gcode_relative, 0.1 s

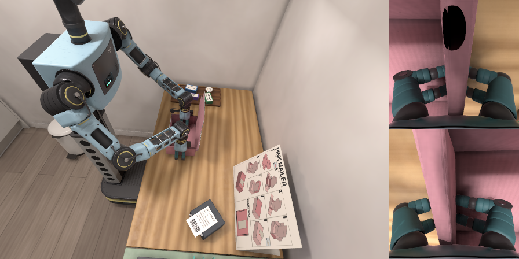R 426 -103 4, 0 -6 -100, 0 100 -6, 3, tips 19 -12 107, 19 7 105, -19 8 104, -19 -12 106. L 425 137 -2, 0 2 -100, -1 100 2, 3, tips 19 9 106, 19 -10 106, -19 -10 105, -19 9 106. Base. Camera 481 -644 950, 1 61 -79, 100 6 6

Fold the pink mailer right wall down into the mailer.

T1 G91 G1 X0.0 Y0.4 Z0.1 A2.5 B0.0 C0.0 S0.0
T2 G91 G1 X0.0 Y0.0 Z0.0 A0.0 B0.0 C0.0 S0.0
